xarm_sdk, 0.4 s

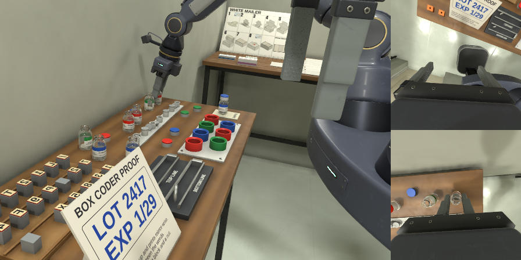R 561 -441 39, 25 -6 -97, -24 -97 0, 28. L 328 292 282, 0 0 -100, 0 -100 0, 110. Camera 425 597 353, 0 -92 -38, -100 -4 9
right.set_servo_cartesian([561.3, -440.7, 38.8, 179.8, -14.8, -13.6])
right.set_gripper_position(216)
left.set_servo_cartesian([328.5, 291.6, 282.5, -179.9, 0.1, 0.0])
left.set_gripper_position(850)

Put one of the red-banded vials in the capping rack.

right.set_servo_cartesian([561.3, -440.8, 51.8, 179.8, -14.7, -13.5])
right.set_gripper_position(191)
left.set_servo_cartesian([328.6, 291.5, 282.5, -180.0, 0.1, 0.0])
